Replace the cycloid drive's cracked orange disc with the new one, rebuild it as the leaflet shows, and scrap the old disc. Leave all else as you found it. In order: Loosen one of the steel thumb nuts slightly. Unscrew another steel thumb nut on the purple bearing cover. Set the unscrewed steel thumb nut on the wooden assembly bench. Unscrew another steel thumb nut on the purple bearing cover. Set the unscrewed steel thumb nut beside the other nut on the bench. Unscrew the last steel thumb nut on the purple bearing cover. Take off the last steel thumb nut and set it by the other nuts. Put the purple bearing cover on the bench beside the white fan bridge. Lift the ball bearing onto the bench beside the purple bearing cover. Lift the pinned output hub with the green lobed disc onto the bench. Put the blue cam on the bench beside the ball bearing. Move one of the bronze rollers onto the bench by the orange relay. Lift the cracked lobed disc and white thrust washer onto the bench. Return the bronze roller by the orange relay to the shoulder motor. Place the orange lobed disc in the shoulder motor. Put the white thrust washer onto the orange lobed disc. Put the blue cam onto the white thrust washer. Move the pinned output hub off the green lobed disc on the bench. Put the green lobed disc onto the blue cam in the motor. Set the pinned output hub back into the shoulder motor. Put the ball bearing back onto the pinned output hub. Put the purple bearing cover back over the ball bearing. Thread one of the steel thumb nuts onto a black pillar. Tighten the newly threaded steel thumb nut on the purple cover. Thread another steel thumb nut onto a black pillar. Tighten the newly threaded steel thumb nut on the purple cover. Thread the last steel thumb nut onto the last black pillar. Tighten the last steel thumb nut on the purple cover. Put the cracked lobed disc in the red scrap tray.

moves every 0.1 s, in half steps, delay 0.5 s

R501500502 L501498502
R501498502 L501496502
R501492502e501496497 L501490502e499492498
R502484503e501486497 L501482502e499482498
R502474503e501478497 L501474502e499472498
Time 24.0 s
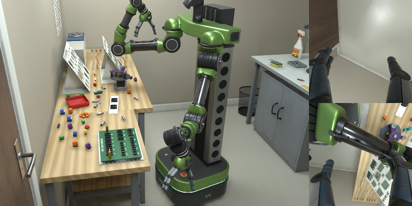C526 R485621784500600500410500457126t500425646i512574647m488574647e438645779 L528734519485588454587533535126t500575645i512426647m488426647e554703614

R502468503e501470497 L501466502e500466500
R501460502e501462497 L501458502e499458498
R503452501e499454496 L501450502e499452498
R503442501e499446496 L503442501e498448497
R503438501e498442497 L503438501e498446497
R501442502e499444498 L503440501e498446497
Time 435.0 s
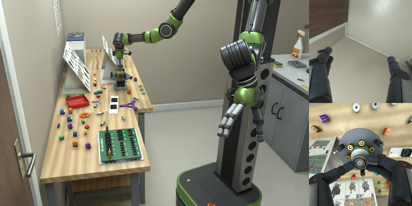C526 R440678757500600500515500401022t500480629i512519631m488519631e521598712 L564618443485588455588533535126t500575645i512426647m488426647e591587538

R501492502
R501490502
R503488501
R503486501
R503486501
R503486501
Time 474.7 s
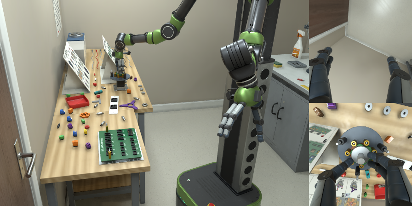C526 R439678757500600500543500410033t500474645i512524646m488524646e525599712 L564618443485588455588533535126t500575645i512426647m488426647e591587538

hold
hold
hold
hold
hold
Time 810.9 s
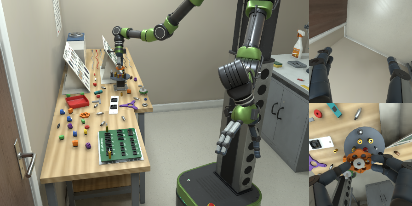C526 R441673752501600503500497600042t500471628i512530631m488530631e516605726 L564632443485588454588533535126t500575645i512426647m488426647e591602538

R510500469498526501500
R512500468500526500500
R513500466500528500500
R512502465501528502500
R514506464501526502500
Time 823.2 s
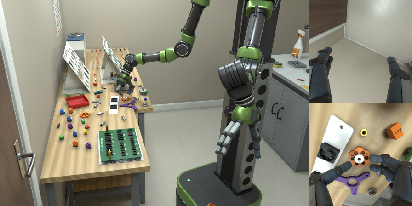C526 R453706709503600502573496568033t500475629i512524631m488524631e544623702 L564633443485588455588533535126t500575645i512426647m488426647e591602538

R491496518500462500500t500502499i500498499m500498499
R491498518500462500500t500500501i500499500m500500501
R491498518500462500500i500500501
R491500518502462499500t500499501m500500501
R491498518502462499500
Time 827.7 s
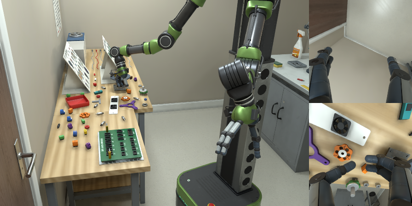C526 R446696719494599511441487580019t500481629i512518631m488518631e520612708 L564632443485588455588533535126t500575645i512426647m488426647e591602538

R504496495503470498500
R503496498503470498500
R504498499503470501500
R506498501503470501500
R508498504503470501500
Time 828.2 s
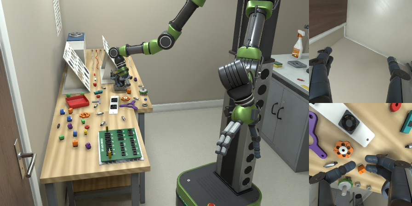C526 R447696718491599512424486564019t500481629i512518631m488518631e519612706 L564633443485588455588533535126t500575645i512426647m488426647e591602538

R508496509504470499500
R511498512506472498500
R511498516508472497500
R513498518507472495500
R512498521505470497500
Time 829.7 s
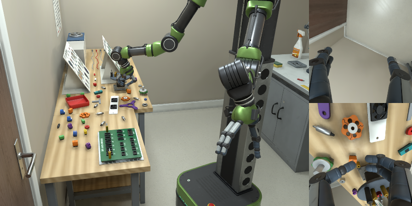C526 R452695725486598515401486498019t500481629i512518631m488518631e524615703 L564633443485588455588533535126t500575645i512426647m488426647e591602538

R508516529506474498500
R506520530504476499500
R504520531504478499500
R503520529504480499500
R502518528504484499500
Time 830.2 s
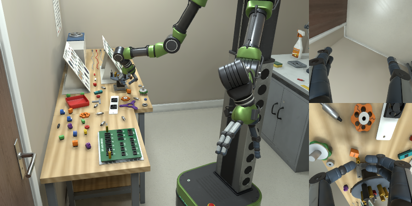C526 R454695730485598516404489475019t500481629i512518631m488518631e528617703 L564633443485588455588533535126t500575645i512426647m488426647e591602538

R502514523504486499500
R503510518502490499500
R504508512502492499500
R502504510
R502502506
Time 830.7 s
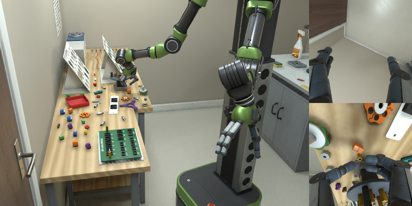C526 R455700736484597516409492458019t500481629i512518631m488518631e529618704 L564633443485588455588533535126t500575645i512426647m488426647e591602538

hold
hold
hold
hold
hold
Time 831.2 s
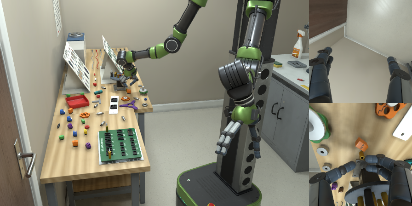C526 R455702739483597517412493452019t500481629i512518631m488518631e529618705 L564633443485588455588533535126t500575645i512426647m488426647e591602538

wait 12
R501500502
R499502503
R499506503
R498508504501498502500
R498510504
R498512504503500501500
R498512504
R498512504
R498512504501500502500
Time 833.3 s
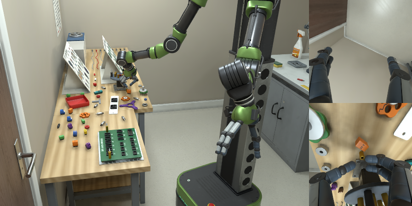C526 R455703740483597517412493452019t500481629i512518631m488518631e528617705 L564633443485588455588533535126t500575645i512426647m488426647e591602538

R498512504
R498512504
R498512504
R499514503
R500514500
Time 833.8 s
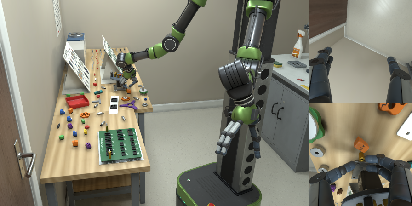C526 R454706741483597518412493452019t500481629i512518631m488518631e526616705 L564633443485588455588533535126t500575645i512426647m488426647e591602538

R500514500
R500512500
R498508501
R501506502
hold
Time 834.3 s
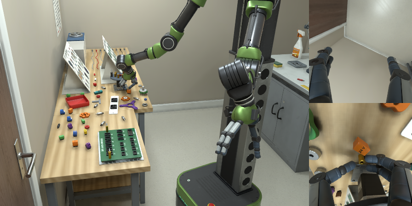C526 R453709741482597519413493452019t500481629i512518631m488518631e523615706 L564633443485588455588533535126t500575645i512426647m488426647e591602538

hold
hold
hold
hold
hold
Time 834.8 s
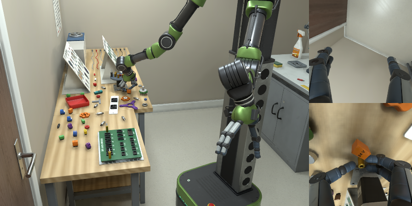C526 R453711741482597519413493452019t500481629i512518631m488518631e521613706 L564633443485588455588533535126t500575645i512426647m488426647e591602538

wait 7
Rt500502500i500497500m500497500
Rt500505500i500495500m500495500
Ri500495500m500495500
Rt500505500i500495500m500495500
Rt500505500i500495500m500495500
Rt500505500i500495500m500495500
Rt500501500i500499500m500499500
Rt500501498i500498498m500499498
Rt500502498
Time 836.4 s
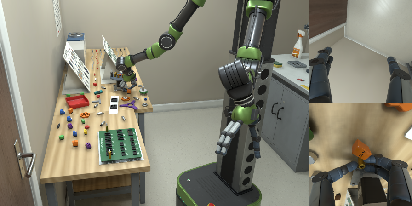C526 R453712741482597519413493452011t500486629i512513631m488513631e521613706 L564633443485588455588533535126t500575645i512426647m488426647e591602538

Rt500503498i500496498m500497498
Ri500497499m500497500
hold
hold
Rm500498499
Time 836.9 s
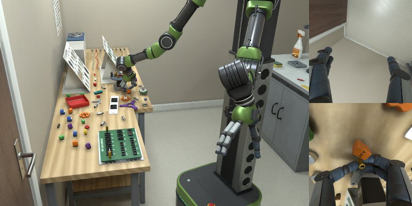C526 R453711741482597519413493452005t500488629i512511631m488510631e521613706 L564633443485588455588533535126t500575645i512426647m488426647e591602538

hold
hold
hold
hold
hold
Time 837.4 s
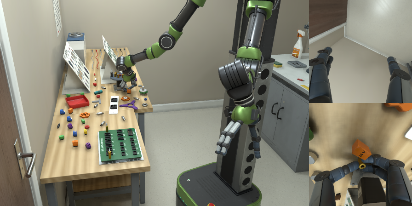C526 R453711741482597519413493452004t500489629i512510631m488510631e521613706 L564633443485588455588533535126t500575645i512426647m488426647e591602538

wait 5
R501496502
R501494502
R501490502
R503488501
R504484499
R503480498
R503474498
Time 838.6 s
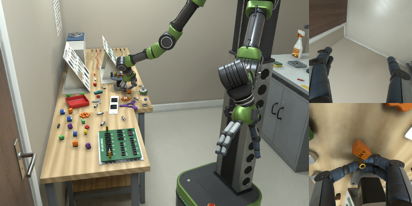C526 R453711741482597519413493452004t500489629i512510631m488510631e521613706 L564633443485588455588533535126t500575645i512426647m488426647e591602538

R505470497
R505468497
R507468495
R508468494
R508468494
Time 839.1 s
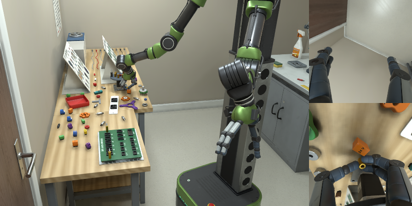C526 R453708741482597519413493452004t500489629i512510631m488510631e523615706 L564632443485588455588533535126t500575645i512426647m488426647e591602538

R510470493497496499500
R510468493496494498500
R510468493496492498500
R510468493495490496500
R508470494495490496500
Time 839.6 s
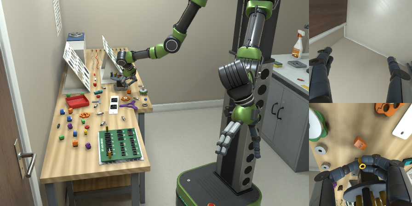C526 R454701740482597519413493452004t500489629i512510631m488510631e528617704 L564633443485588455588533535126t500575645i512426647m488426647e591602538

R507470495496490498500
R507474495496492498500
R505478497496494498500
R503480498498494497500
R503484498499496498500
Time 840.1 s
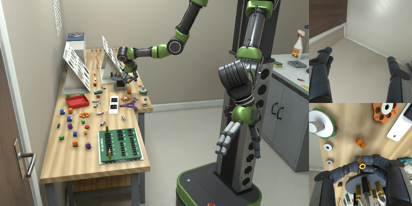C526 R456694738483597515415493447004t500489629i512510631m488510631e533620703 L564633443485588455588533535126t500575645i512426647m488426647e591602538

R503488498499496498500
R503492501
hold
hold
hold
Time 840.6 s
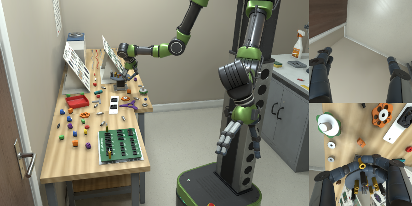C526 R457689736484598511418493443004t500489629i512510631m488510631e535620703 L564633443485588455588533535126t500575645i512426647m488426647e591602538

hold
Rt500502500i500497498
hold
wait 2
R501498502498498501500
R501496502
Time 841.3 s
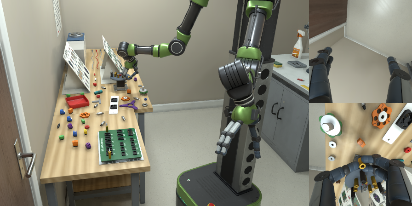C526 R457688736484598511419493442004t500489629i512510631m488510631e536621703 L564633443485588455588533535126t500575645i512426647m488426647e591602538

R501492502497494499500
R501488502499492498500
R501482502498490497500
R502478503496488498500
R501474504496484498500
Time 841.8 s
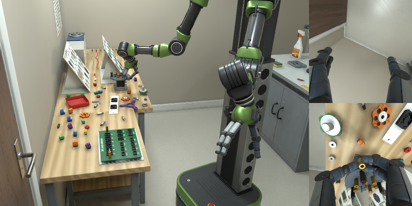C526 R457688736484598511419493442004t500489630i512509630m488509631e536621703 L564633443485588455588533535126t500575645i512426647m488426647e591602538

R502474506496482498500
R499468506495480496500
R499466506492478496500
R499460506492476496500
R499460506492474496500
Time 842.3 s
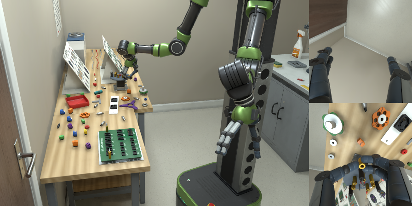C526 R457685736485599508423493437004t500489630i512509630m488509631e536621703 L564633443485588455588533535126t500575645i512426647m488426647e591602538

R497462509492474496500
R493466515493474497500
R489474522496476498500
R484482530497476499500
R480490538497476499500
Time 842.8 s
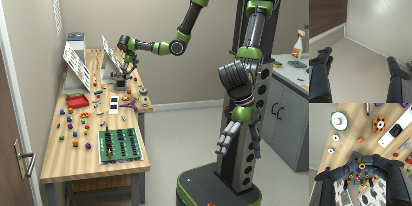C526 R457678737487599501434492426004t500489630i512509630m488509631e537621704 L564633443485588455588533535126t500575645i512426647m488426647e591602538

R476494543498476501500
R474498547500476500500
R471498549501476502500t500503498i500499499
R471498549501476502500
R473496548499478503500
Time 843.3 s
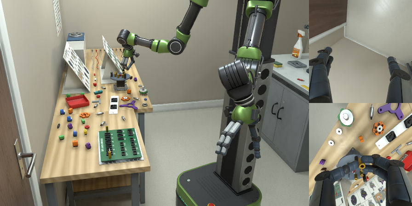C526 R455671740490599494449490414004t500489630i512509630m488509631e535620705 L564633443485588455588533535126t500575645i512426647m488426647e591602538

R473498545499478503500
R471498547499478503500
R472504544500478500500
R474506543500482500500
R477516540
